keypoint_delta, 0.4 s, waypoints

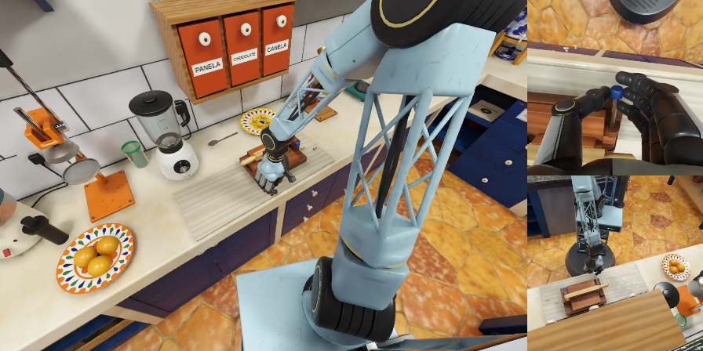R 37 719 525, -3 100 4, -79 1 -61, 17, tips 0 -18 174, 30 9 174, 0 22 178, -30 14 176. Camera 795, 0 78 62, 100 0 0

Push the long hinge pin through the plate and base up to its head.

R494500508489499492512499510t500513495i500500500m500481493r500492497
